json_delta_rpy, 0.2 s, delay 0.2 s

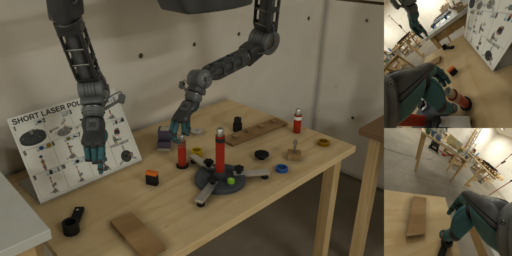R 133 -533 213, 0 0 -100, 83 -56 0, 29, tips 15 16 124, 15 77 126, 6 43 74, -10 40 66. L 5 -148 128, 0 0 -100, -28 96 0, 54, tips 15 -12 125, 24 -81 125, 7 -82 126, -10 -40 66. Base. Camera 1107 -971 805, -71 56 -42, 63 78 -2

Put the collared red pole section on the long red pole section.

{"left": {"position": {"x": 0.1, "y": 0.2, "z": -13.9}}}
